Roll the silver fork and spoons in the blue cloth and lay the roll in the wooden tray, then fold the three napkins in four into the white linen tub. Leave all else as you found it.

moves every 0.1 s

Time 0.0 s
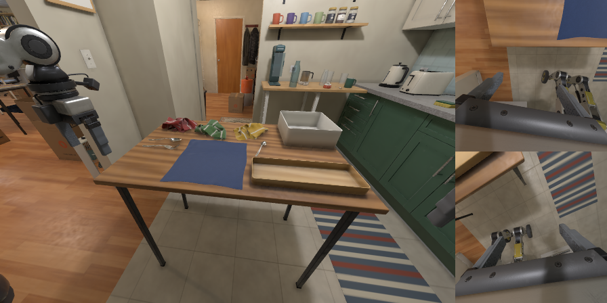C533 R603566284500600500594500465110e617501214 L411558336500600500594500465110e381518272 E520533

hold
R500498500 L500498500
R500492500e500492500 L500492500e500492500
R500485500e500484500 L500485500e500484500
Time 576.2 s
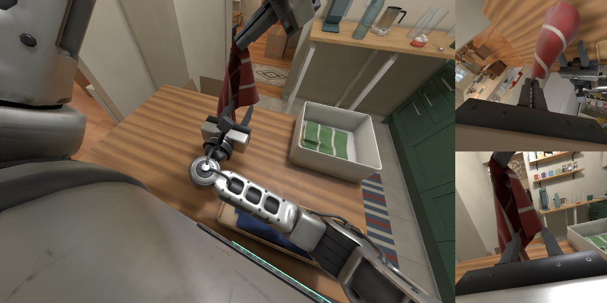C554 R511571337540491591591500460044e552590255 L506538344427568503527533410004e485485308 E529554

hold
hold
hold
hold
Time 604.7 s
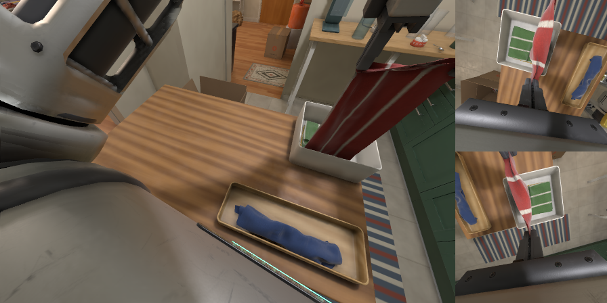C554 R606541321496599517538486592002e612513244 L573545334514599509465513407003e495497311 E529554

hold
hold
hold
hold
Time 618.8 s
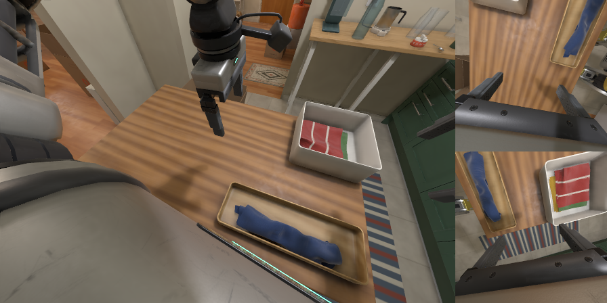C554 R586561282499599516537485592110e624523214 L500561316513599510464514408110e422509324 E529554

R494496487499500500500 L479495493500500501500
R498498496 L492498498
L500500501
hold
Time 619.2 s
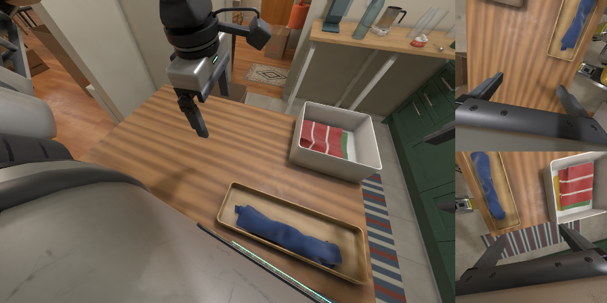C554 R585560279499599515537486592110e624523212 L494560314512599511464514408110e417510322 E529554

hold
hold
hold
hold
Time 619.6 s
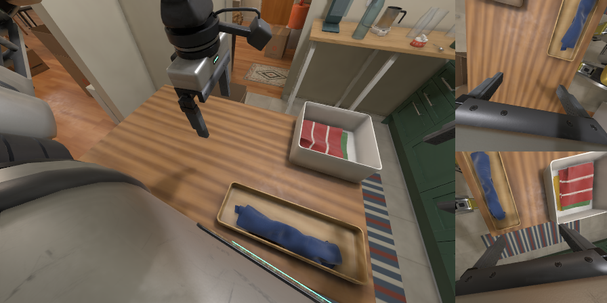C554 R585560279499599515537486592110e624523212 L494560315512599510464514408110e417510322 E529554

hold
hold
hold
hold
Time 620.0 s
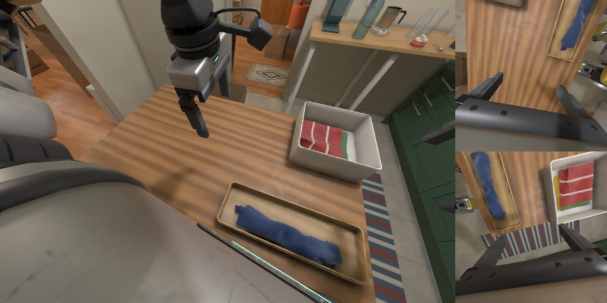C554 R585560279499599515537486592110e624523212 L494560315512599510464514408110e417510322 E529554

done
